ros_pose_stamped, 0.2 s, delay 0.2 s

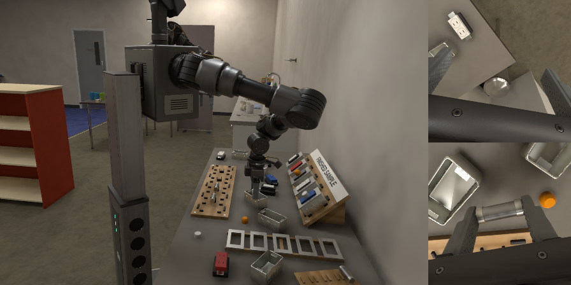R 300 -339 91, 0 0 -100, -55 -83 0, 53. L 501 386 318, 0 0 -100, 0 100 0, 110. Base. Camera -419 -1137 619, 52 80 -29, 84 -54 2
right_pose: {position: {x: 0.2999, y: -0.3393, z: 0.0905}, orientation: {x: -0.957, y: 0.289, z: -0.001, w: 0.001}}
right_gripper: {position: 0.0528}
left_pose: {position: {x: 0.5007, y: 0.3857, z: 0.3184}, orientation: {x: 0.000, y: -1.000, z: 0.000, w: 0.000}}
left_gripper: {position: 0.1100}
base: {forward: 0.0000, left: 0.0000, turn_left: 0.000}

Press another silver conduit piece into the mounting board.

right_pose: {position: {x: 0.3100, y: -0.2333, z: 0.0940}, orientation: {x: -0.951, y: 0.309, z: 0.003, w: 0.001}}
right_gripper: {position: 0.0418}
left_pose: {position: {x: 0.5008, y: 0.3861, z: 0.3180}, orientation: {x: 0.000, y: -1.000, z: 0.000, w: 0.001}}
